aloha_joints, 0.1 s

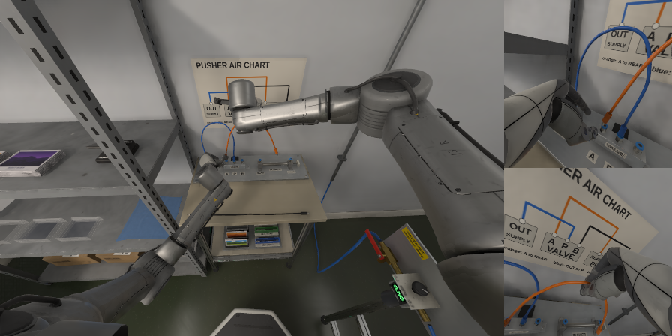R joints 97 26 -93 87 46 -77 110, 785 51 315, 28 3 -96, 92 -27 27, 0, tips 18 45 135, 19 56 136, 7 48 68, -11 47 60. L joints 22 13 -24 92 -27 -60 106, 753 200 110, 67 -31 -68, -57 -80 -18, 15, tips 15 -29 134, 17 -72 136, 7 -47 80, -11 -43 71. Torso joints 817. Base. Head 3 44. Camera 139 5 669, 71 4 -70, 5 -100 0
[0.379, 0.229, -0.423, 1.597, -0.479, -1.049, 1.853, 0.14, 0.015, -0.029, 0.134, 0.017, -0.072, 0.136, 0.007, -0.047, 0.080, -0.011, -0.043, 0.071, 1.686, 0.461, -1.615, 1.510, 0.797, -1.341, 1.921, 0.00, 0.018, 0.045, 0.135, 0.019, 0.056, 0.136, 0.007, 0.048, 0.068, -0.011, 0.047, 0.060, 0.817, 0.000, 0.000, 0.000, 0.054, 0.769]

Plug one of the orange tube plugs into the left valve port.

[0.379, 0.229, -0.423, 1.597, -0.479, -1.049, 1.853, 0.14, 0.015, -0.028, 0.135, 0.017, -0.073, 0.136, 0.007, -0.047, 0.081, -0.011, -0.043, 0.072, 1.685, 0.455, -1.615, 1.500, 0.800, -1.345, 1.922, 0.00, 0.019, 0.060, 0.130, 0.021, 0.041, 0.130, 0.007, 0.048, 0.067, -0.011, 0.047, 0.060, 0.817, 0.000, 0.000, 0.000, 0.053, 0.768]
